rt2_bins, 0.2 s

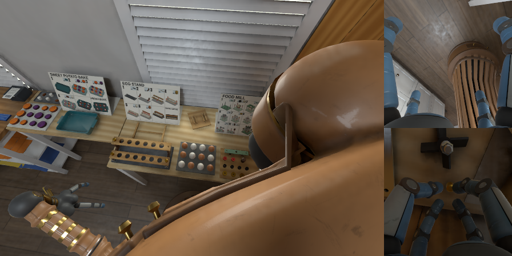R 233 -942 58, 0 8 -100, 95 31 2, 32, tips 0 -26 179, 25 0 178, 0 26 179, -26 0 179. L 434 416 132, 0 0 -100, 86 -50 0, 195, tips 0 110 179, 110 0 179, 0 -110 179, -110 0 179. Base. Camera 88 -41 991, 42 -28 -86, -56 -83 0

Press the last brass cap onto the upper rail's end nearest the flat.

0 128 128 128 128 128 128 213 128 128 128 128 128 128 128 128 128 128 128 128 128 128 128 128 128 128 0 128 128 128 128 128 128 128 128 128 128 128 128 128 128 128
